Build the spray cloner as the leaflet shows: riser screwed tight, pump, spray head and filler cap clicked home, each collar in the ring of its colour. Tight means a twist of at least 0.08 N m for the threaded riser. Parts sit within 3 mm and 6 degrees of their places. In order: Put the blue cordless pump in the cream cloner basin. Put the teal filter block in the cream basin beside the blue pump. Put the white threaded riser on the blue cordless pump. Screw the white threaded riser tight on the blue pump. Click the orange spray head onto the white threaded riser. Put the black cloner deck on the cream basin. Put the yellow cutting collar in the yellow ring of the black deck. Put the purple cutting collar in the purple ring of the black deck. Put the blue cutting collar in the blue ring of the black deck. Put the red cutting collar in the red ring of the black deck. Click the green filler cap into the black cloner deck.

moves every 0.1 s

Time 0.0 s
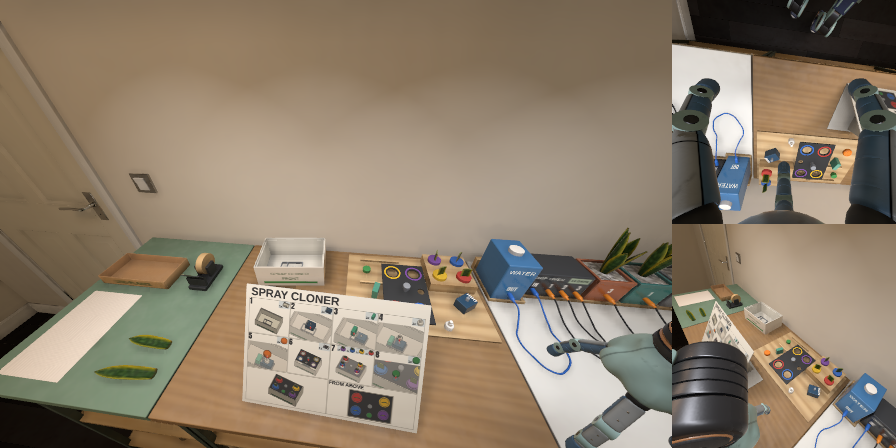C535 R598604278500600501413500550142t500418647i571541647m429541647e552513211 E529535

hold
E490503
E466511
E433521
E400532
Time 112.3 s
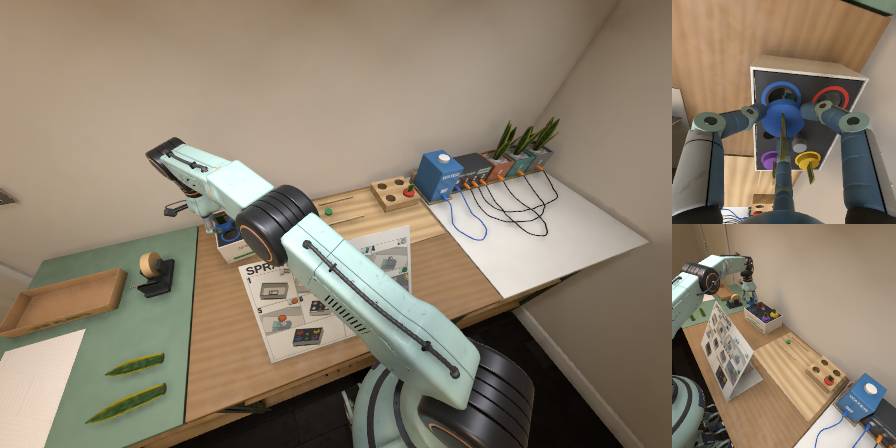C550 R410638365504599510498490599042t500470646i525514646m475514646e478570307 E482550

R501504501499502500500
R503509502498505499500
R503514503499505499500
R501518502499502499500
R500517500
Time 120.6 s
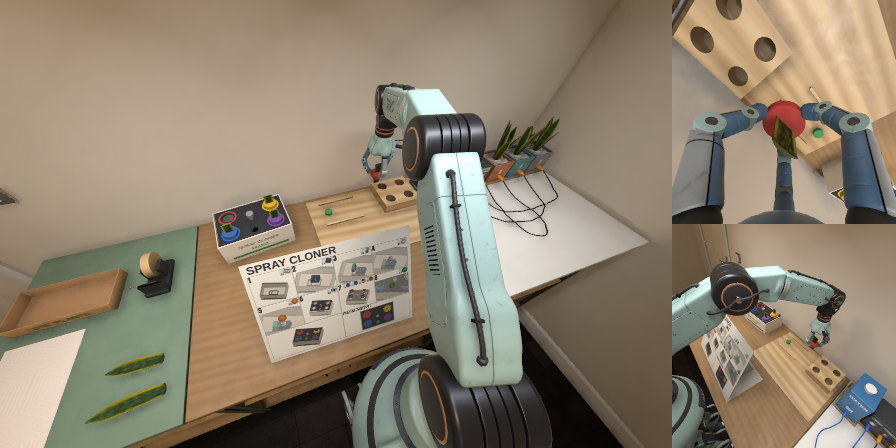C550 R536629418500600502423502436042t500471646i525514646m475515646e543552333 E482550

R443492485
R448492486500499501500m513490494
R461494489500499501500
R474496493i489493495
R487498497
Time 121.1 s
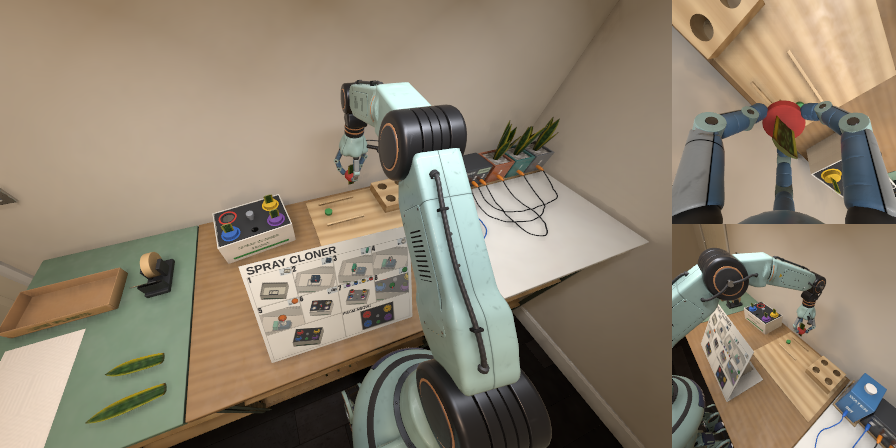C550 R515625413500600502424501435042t500471646i525514646m474515646e532547328 E482550

R496499500
hold
hold
hold
B500503500
B500508500
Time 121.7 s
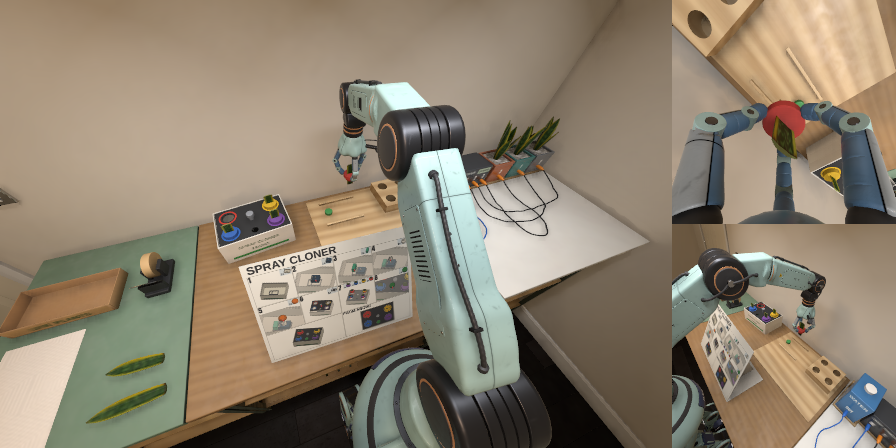C550 R514625413499600502424501435042t500471646i525514646m474515646e532547328 E482550

B500515500
B500521500
B500526500
B501530500
Rt500512496i488493496m514489494 B501533501
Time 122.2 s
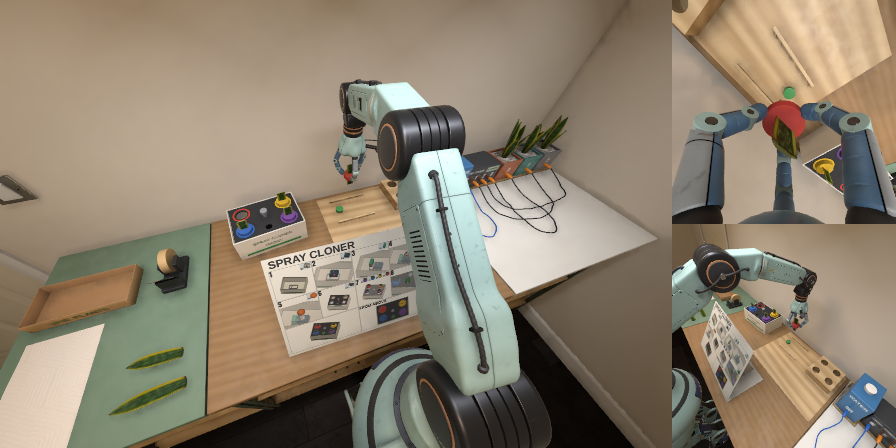C550 R514625413500600502424501435042t500471646i525514646m474515646e533547329 E482550

B500535501
B500535500
B500534500
B500531500
Rt500511496i489493496m513490494 B500529500
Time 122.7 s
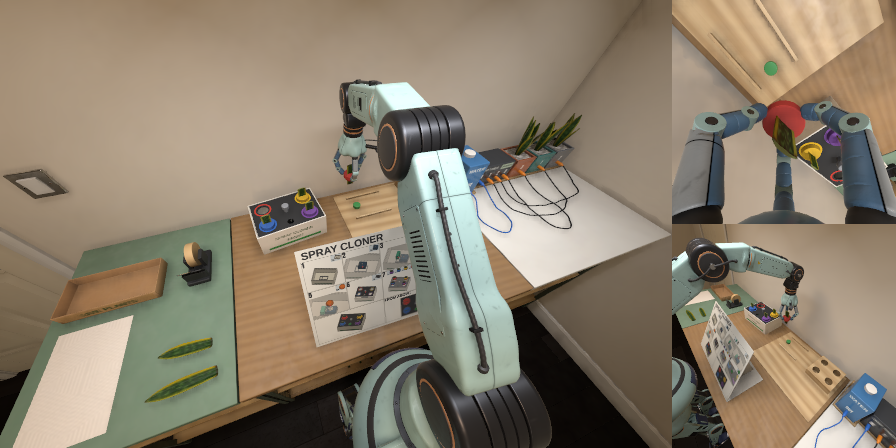C550 R514625413500600502424501435042t500471646i525514646m474514646e533547329 E482550

B501524500
B501520500
B500513500
B500507500
hold
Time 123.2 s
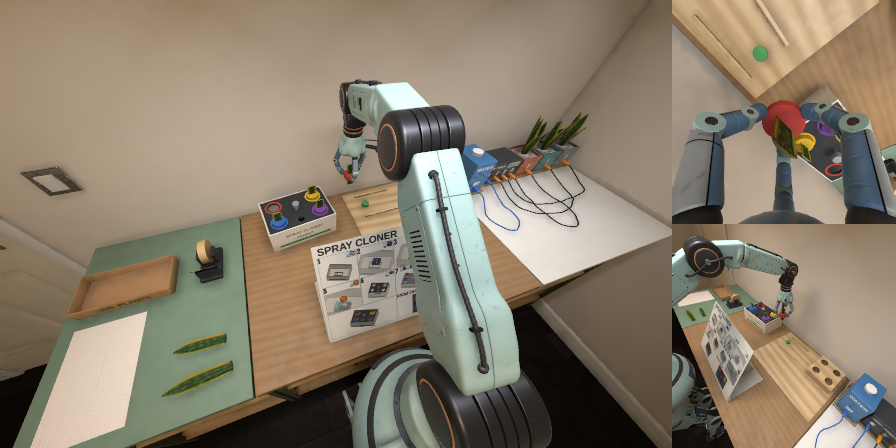C550 R514625413500600502424501435042t500471646i525514646m474514646e532547328 E482550

hold
hold
hold
hold
R490500497
